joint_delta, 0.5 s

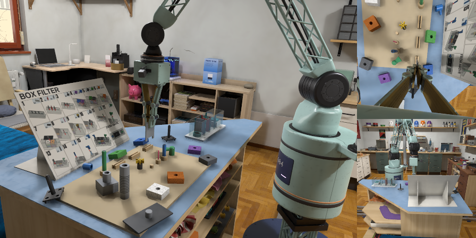R joints 5 32 114 0 34 -56, 712 -54 125, 1 0 -100, 78 -62 0, 3. Torso joints 31. Base. Camera 751 1013 465, -14 -95 -29, -99 13 6

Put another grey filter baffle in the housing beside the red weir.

R565435569504500639497 B500500500
